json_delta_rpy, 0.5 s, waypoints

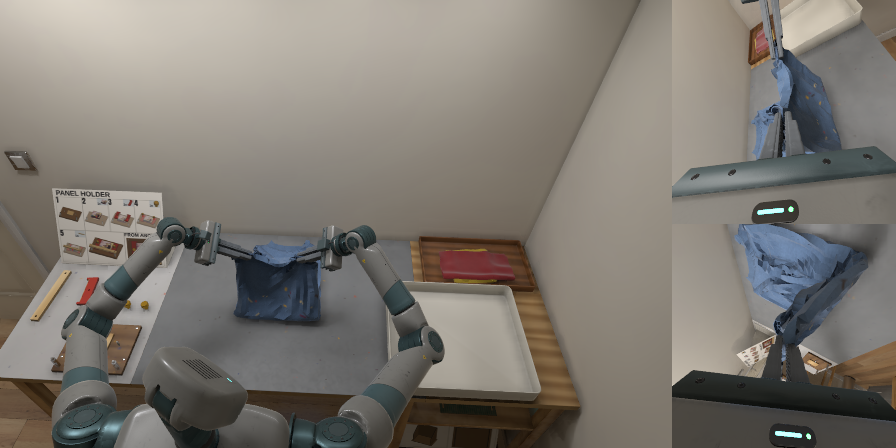R 722 -98 273, 27 70 -66, -93 0 -37, 8. L 722 83 273, 27 -71 -65, -93 -1 -38, 6. Base. Camera -205 -236 1349, 71 2 -70, 5 -100 2

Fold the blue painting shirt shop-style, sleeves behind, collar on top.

{"right": {"position": {"x": -46.6, "y": -2.3, "z": -0.2}, "rotation": {"roll": 0.1, "pitch": 0.2, "yaw": 0.2}}, "left": {"position": {"x": -46.5, "y": -2.2, "z": 0.2}, "rotation": {"roll": 0.0, "pitch": 0.2, "yaw": -0.2}, "grip": 0.00}, "base": {"forward": 38.0, "left": 1.1, "turn_left": -0.1}}
